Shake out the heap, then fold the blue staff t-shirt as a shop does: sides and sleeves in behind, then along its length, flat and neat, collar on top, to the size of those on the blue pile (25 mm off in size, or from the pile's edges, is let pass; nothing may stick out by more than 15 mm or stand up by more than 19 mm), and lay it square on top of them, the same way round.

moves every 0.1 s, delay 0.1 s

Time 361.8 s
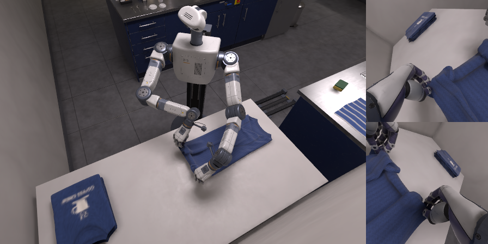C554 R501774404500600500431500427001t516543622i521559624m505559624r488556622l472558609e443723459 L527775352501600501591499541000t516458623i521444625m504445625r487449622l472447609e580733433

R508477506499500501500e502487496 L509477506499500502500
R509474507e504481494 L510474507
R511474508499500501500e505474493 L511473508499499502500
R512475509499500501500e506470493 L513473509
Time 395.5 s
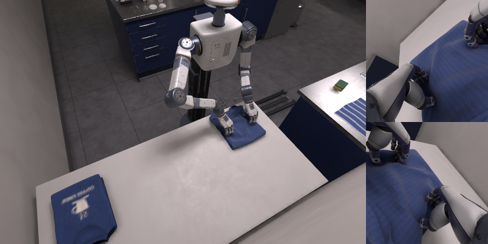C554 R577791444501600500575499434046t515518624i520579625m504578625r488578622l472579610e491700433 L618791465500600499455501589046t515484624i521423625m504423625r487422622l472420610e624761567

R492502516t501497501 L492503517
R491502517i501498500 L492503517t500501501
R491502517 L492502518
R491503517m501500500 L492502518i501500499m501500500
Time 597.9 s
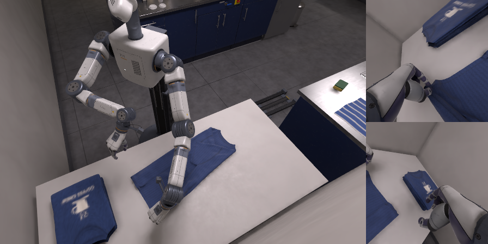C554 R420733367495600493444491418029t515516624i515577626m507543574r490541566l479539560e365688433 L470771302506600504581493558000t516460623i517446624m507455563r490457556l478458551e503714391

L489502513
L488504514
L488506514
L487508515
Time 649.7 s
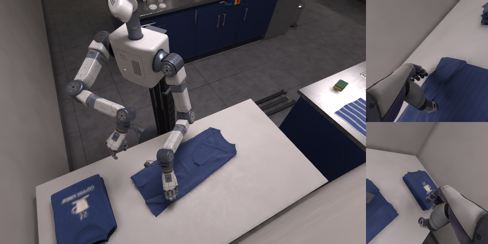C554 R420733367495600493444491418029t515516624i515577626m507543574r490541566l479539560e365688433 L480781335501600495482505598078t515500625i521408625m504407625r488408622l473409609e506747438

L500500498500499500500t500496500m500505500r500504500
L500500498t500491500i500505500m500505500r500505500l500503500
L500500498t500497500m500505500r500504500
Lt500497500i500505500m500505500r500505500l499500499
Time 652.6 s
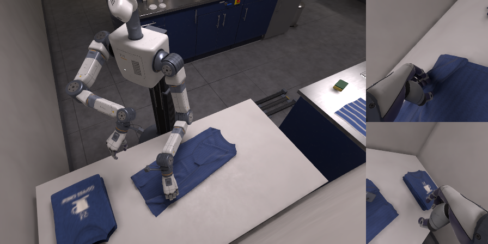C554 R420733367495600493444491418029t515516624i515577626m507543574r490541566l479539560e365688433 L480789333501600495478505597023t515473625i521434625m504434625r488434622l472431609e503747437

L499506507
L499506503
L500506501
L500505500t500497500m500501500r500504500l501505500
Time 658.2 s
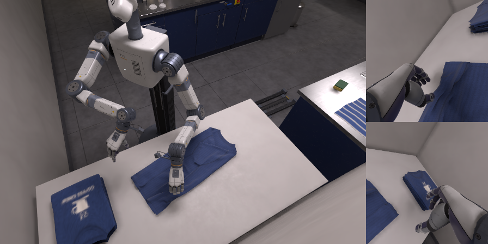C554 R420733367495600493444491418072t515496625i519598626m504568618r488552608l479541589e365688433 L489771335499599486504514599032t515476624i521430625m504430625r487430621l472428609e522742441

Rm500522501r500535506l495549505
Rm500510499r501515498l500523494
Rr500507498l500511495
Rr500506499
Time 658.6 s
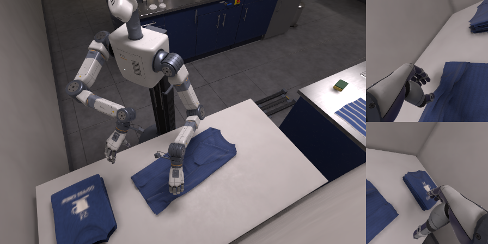C554 R420733367495600493444491418096t515488623i521604625m504604625r488602622l473599605e365688433 L489771335499599486504514599032t515476624i521430625m504430625r487430621l472428609e522742441

Rl499505497
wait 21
Rt499502501i500499500m500498500r500498500l500502499 L499500499500501500500r500499500
R501501499t499501500i500501500m500499500 L498500498500504500500
R503501498500500499500t500503501i500499500m500497500r500497500l500501500 L496500496501507500500t500501500i500499500m500499500l500499500
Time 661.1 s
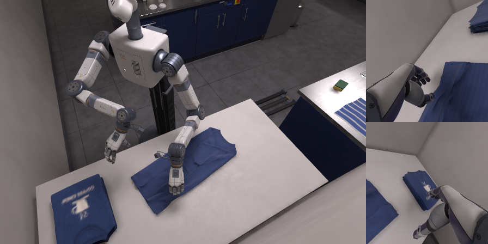C554 R420733367495600493444491418096t515488623i521603625m504606625r487607622l472602604e365688433 L489771335499599486505514599032t515476624i521430625m504430625r487430621l472428609e522742441

R504501498500500498500i500501500 L494500494502510500500
R504501498500500498500t500504501i500499500m500496500r500497500l500498501 L493500492502511500500i500498500m500499500r500499500l500498500
R504502497499500498500t500506501i500502499m500499500 L493499492502513501500i500499500
R505502497499500498500t500504500i500501499m500496500r500496500 L492499492502514501500t501502500i500499500m500499500r500498500
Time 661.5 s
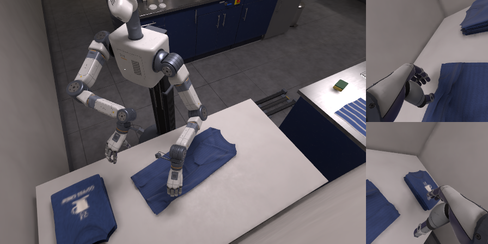C554 R422733366497600493443493418094t515492624i521600626m504602625r488603622l472602604e366688433 L486771333498599488517512598033t514477624i521429625m504429625r487429621l472427609e525739437

R506502497499500498500i500502499 L491499491502515500500i500499500r500499500
R506502497500500497500t500503500m500495500r500495500l500495502 L490500490503516500500t500502500i500498500m500498500r500498500l501498500
R506503497500500497500m500496500r500496500 L490500490503516501500r500499500
R506503496500500497500t500505500i500498498m500495500r500495500l500496502 L490500489503517501500t500502500m500498500r500498500l500498500
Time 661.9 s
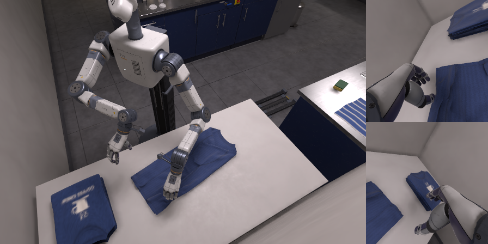C554 R424734365500600492443494418085t515497624i521596627m504598625r488598622l472600605e367689433 L483771330496600493537508593036t515479624i521427625m504428625r487427621l472425609e528735429

R507502496499499497500t500502500i500506498m500499500r500498500l500499501 L489500489503518501500t500501500i500499500r500499500
R507502496499499497500t500507500i500503499m500498500r500498500l500498501 L489499489503518500500t500502500i500498500m500499500r500499500l500499500
R506503497499500497500t500504500i500498499m500495500r500496500 L489499489503518500500m500499500r500499500l500499500
R506503496t500504500i500489500r500495500l500493502 L489499489503518501500t500502500m500498500r500498500l500498500
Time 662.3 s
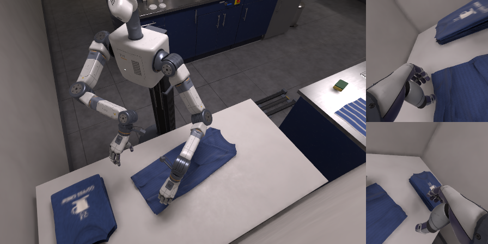C554 R427735363504600492444495418080t515502625i521599626m504594625r488594622l472596607e368691433 L479771325494600498558505581040t515480624i521426625m504426625r487425621l472423609e528729420

R506502496500500497500t500503499i500490499m500495500r500495500l500495502 L489499489503518501500m500499500
R506502496500500497500t500502500i500502500m500499500 L489500490503517500500i500499500m500499500
R506503497499500497500t500508500i500501500m500496500r500496500l500497501 L490500490503517500500t500501500r500499500l500499500
R506503497499500497500t500505500i501496500m500495500r500495500l500494500 L490500490503516501500t500502500i500498500m500498500r500499500l500499500
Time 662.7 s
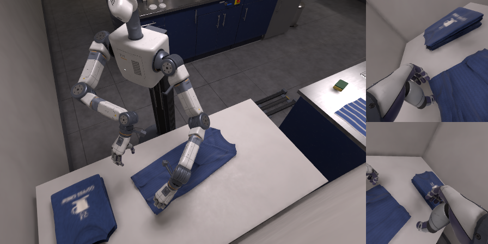C554 R430736362508599491443497418068t515507624i520590625m504589625r488588622l472590609e370692433 L474770321494600504576502564043t515482624i521424625m504424625r487424621l472422609e523725410

R506502497i500490500m500495500r500495500 L490499490502515501500m500499500r500499500l500499500
R505502497500500498500t500503500i500490500m500495500r500495500l500496500 L490499491502515500500m500499500r500499500l500499500
R505502497499500498500i500496500m500495500 L491499492502514500500r500499500l500499500
R504502497499500498500t500503500i500496500m500495500r500496500l500497500 L492500492502512500500t500501500i500499500m500499500r500499500l500499500
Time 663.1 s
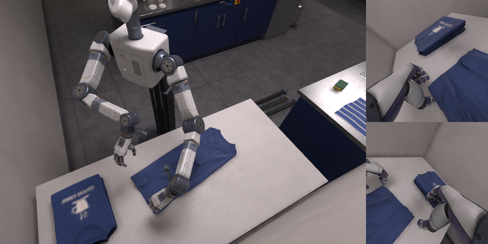C554 R432737360511599491443499418056t515512624i521582626m504583625r488582622l472583609e372693433 L470770317494599509589501546046t515484624i521423625m504423626r487422621l472421609e515720400

R504501498500500498500t500504500i500498500m500499500 L493500494502511500500
R503501499500500498500t500501500i500498500m500499500 L494499495502509500500
R502500499t500504500i500497500m500498500 L496499497501505500500
Rt500499500i500499500m500499500 L498500499500502500500
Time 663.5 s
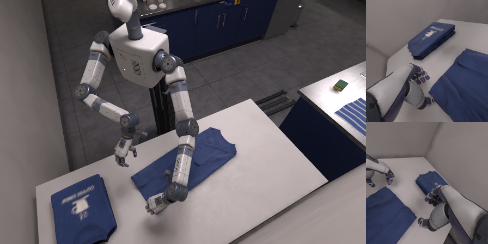C554 R434738359514599490443500418048t515516624i521579626m504579625r488579622l472580609e373693433 L468770315496599513595500532048t515484624i521422625m504422626r487422621l472420609e507714392

hold
hold
hold
R500501500
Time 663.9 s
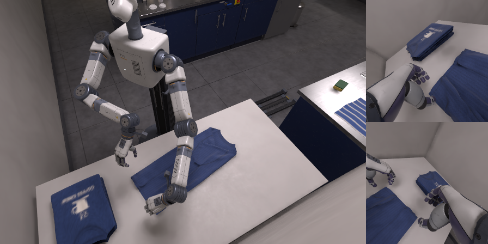C554 R434737359514598490443500418048t515515624i521578626m504578625r488579622l472580609e373693433 L467770315496599513595500530048t515484624i521422625m504422626r487422621l472420609e505714392

R500503500
R500506500e499503499 L501499500e503505500
R500509500e499507499 Le504509500
R500512500e499511499 Le505512500
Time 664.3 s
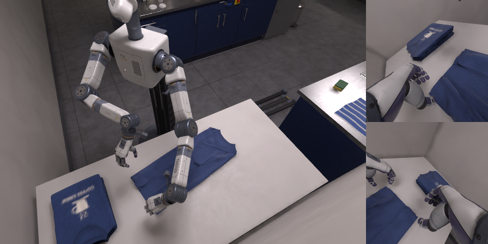C554 R434739359514598490443500418048t515515624i521578626m504578625r488579622l472580609e373694433 L467770315496599513595500530048t515484624i521422625m504422626r487422621l472420609e506714392

R500514500e500514500 Le505513499
R500517500e500517500 Le505515499
R500519500e500519500 Le505516499
R500520500e500520500 Le505516499
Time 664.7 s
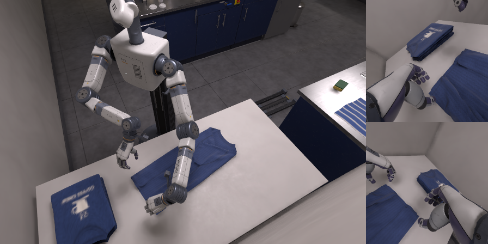C554 R434745359514598490443500418048t515515624i521578626m504578625r488579622l472580609e372700433 L467770315496599513595500530048t515484624i521422625m504422626r487422621l472420609e508720392

R500522500e500521500 Le505516498
R500523500e500522500 Le504516498
R500523500e500522500 Le503516497
R500522500e500522500 Le503515497
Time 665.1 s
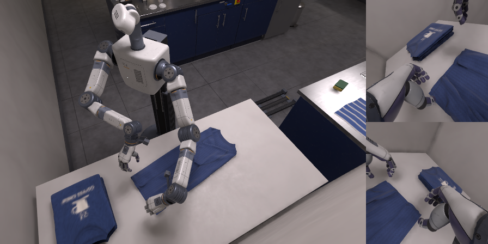C554 R434754359514598490443500418048t515515624i521578626m504578625r488579622l472580609e373708433 L467770315496599513595500530048t515484624i521422625m504422626r487422621l472420609e510726391

R500522500e500522500 Le503515497
R500521500e500521500 Le503515497
R500520500e500520500 Le502515497
R500517500e500519499 Le502514497
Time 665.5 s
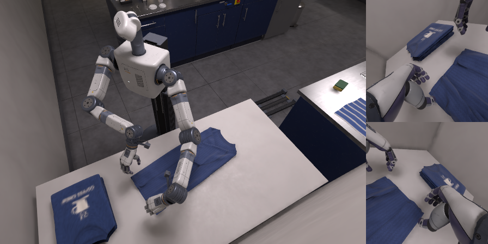C554 R434763359514598490443500418048t515515624i521578626m504578625r488579622l472580609e373717433 L467770315496599513595500530048t515484624i521422625m504422626r487422621l472420609e511733390

R500514500e499516499 Le501513497
R500512500e500513499 L500501500e501510497
R500509500e500510500 Le501507498
R500506500
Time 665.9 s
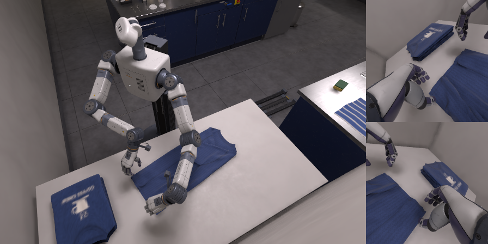C554 R434769359514598490443500418048t515515624i521578626m504578625r488579622l472580609e372724433 L467770315496599513595500530048t515484624i521422625m504422626r487422621l472420609e512738389

hold
hold
hold
hold
Re498494498
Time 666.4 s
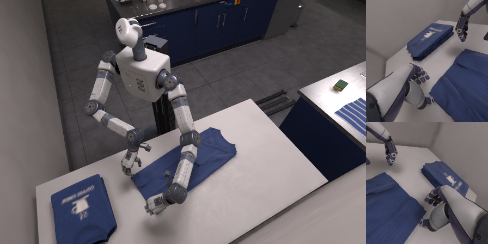C554 R434770359514598490443500418048t515515624i521578626m504578625r488579622l472580609e373725433 L467770315496599513595500530048t515484624i521422625m504422626r487422621l472420609e512739389

Re497486496
Re497482495
R502504496 L497504502
R504509491 L494510505
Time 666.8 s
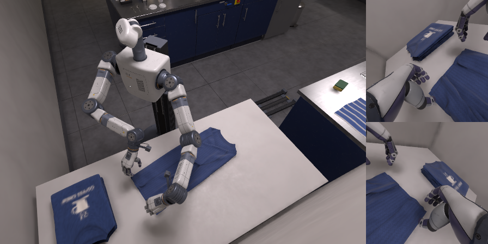C554 R434770359514598490443500418048t515515624i521578626m504578625r488579622l472580609e372721432 L467770315496599513595500530048t515484624i521422625m504422626r487422621l472420609e512739389

R506515487 L491516507
R506518485 L490520508
R505521487 L492523507
R504524489 L494525506
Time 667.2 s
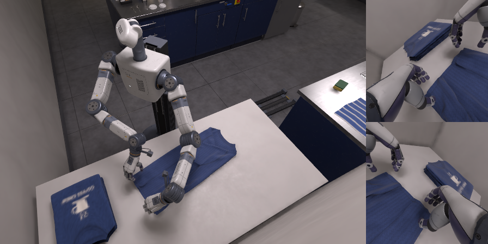C554 R436776354514599490443500418048t515515624i521578626m504578625r488579622l472580609e377722431 L464777317496599513595500530048t515484624i521422625m504422626r487422621l472420609e512743391

R503525493 L496525505
R502525496 L498524503
R501522498e507507502 L499522502
R501520499500499500500e505500500 L500519500
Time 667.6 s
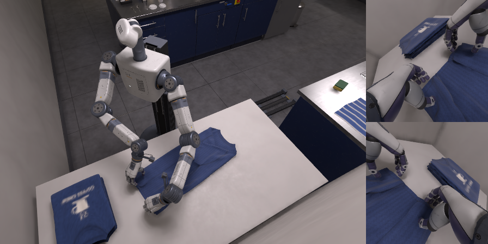C554 R437786351514598490443500418048t515515624i521578626m504578625r488579622l472580609e382727432 L462787319496599513595500530048t515484624i521422625m504422626r487422621l472420609e511747394

R500512499e502497499 L500512500
R500505499 L500505500
hold
hold
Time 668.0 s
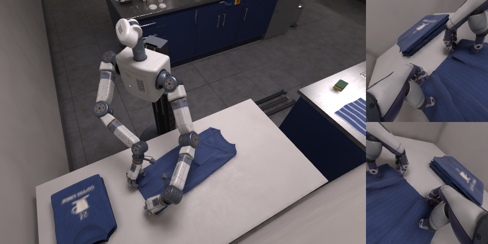C554 R438790351514598490444500417048t515515624i521578626m504578625r488579622l472580609e384727432 L462791319496599513595500530048t515484624i521422625m504422626r487422621l472420609e510748394

hold
L501501500
R501502501 L502502501
R501503501 L503503502
R501504500 L502504501
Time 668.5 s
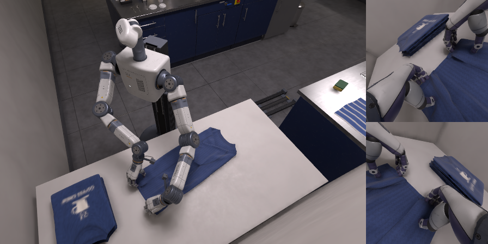C554 R438791351514598490444500417048t515515624i521578626m504578625r488579622l472580609e384727432 L463791319496599513595500530048t515484624i521422625m504422626r487422621l472420609e511748395

R500504499 L501504500
R501504500 L500504500
R500505500t499500500 L500504501
L500505501501500500500
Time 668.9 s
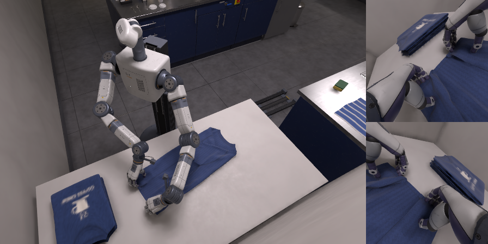C554 R438792351514598490444500417048t515515624i521578626m504578625r488579622l472580609e385727432 L463792320496599513595500530048t515484624i521422625m504422625r487422621l472420609e511749395

R501504500t500502500i500498500r500494500l500494500 Lt501497500i500501500m500501500r500506500l500506500
Rt500508499i500496499m500499500 L501504500t501491499i500504500m500502500
R501504501t501513498i500493499m500497500 L502505501t501486498i500507499m500504499
R501504502t501514498i500492499m500496500r500497500l500498500 L503505501t501486498i500508499m500504500r500502500l500502500
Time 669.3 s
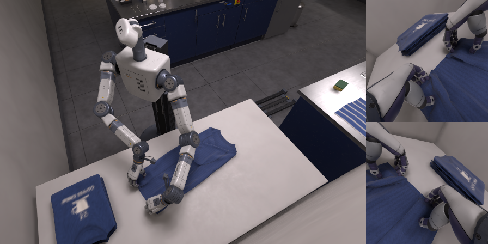C554 R438792351514598490444500417042t515520624i521575625m504577624r488574622l472575609e385728432 L463792320495599513595500530041t515480624i521424625m504423625r487427621l472425609e511749395

R502504502t501511498i500493499m500495500r500497500l500497500 L504504501t501489498i500507499m500505500r500503500l500503500
R502504502t500507499i500494499m500495500r500496500l501496500 Lt500492498i500506499m500505500r500504500l500504500
R502505502t500505499i500495499m500495500r500496500l501496500 L503504501t500494499i500505499m500505500r500505500l500504500
Rt500504500m500495501r500496500l500496500 L503504501m500504500l501503500
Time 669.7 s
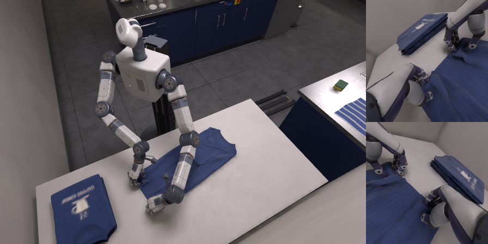C554 R439792352514598490444499417022t516533622i521566624m505572624r488570622l472571609e385728432 L464793320495599513595501530021t516467622i521433624m504429624r487431621l472429609e511749396

R501504502t500504499i500497500r500496500l500497500 L504505501t500496500i500503500m500503500r500503500l501503500
R502504503t500504499i500497500m499496500l500497500 L504505500i500503500m500503500r500503500l500503500
R502505502t500504499i500497500r500497500l500497500 L504505500t500496499i500503500m500503500r500503500l500503500
R502505502i500497500m500497500r500497500l500497500 L504505501i500503500m500504500r500503500l500503500
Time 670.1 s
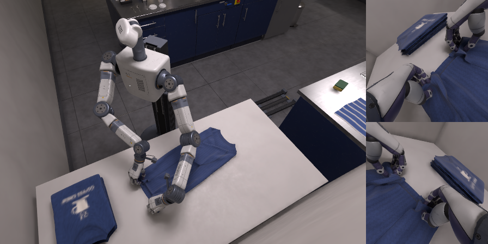C554 R440792353514598490444499417014t517536621i521563624m504568624r488566622l472567609e385728432 L465793320495599513595501530014t516463622i521436624m504432624r487435621l472433609e512749396

R501505502t500503500m500497501 L504505501i500503500
R501505503i500497500m500497501r500497500l500498500 L504505501t500497500r500502500l500502500
R501505502t499503499m500497500l500498500 Li499503500m500503501r500502500
R501505502t499504499i500497499m500496500r500497500l500498500 L503505500t500497499r500502500l500502500
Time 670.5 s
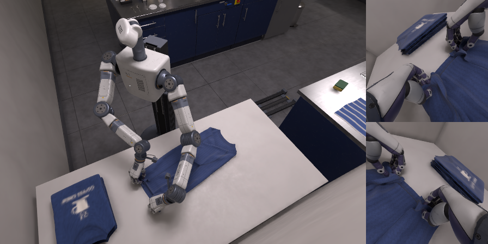C554 R440792354514598490444499417010t517538622i521560624m504566624r488563622l472564609e385728432 L466793321495599513595501530009t517461621i521438624m504435623r487437621l472436609e513749396

Ri500497499l500498500 L503505500t499496499i500504499m500503500r500502500l500502500
Rr500498500 Li500504499m500504500r500503500l500502500
R500506500t500503499r500498500l500499500
Ri500497499m500497500l500499500 Lt500496499l500502500
